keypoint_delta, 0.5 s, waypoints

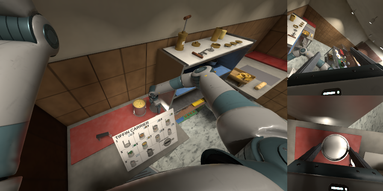R 115 780 538, 15 98 8, 47 0 -88, 113. L 10 -181 218, 97 25 2, 21 -77 -60, 128. Head -15 48. Camera 809, 0 75 67, 100 0 0

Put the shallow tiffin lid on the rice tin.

R498470500505501491496501507 L500500501499500498500500498 E498497
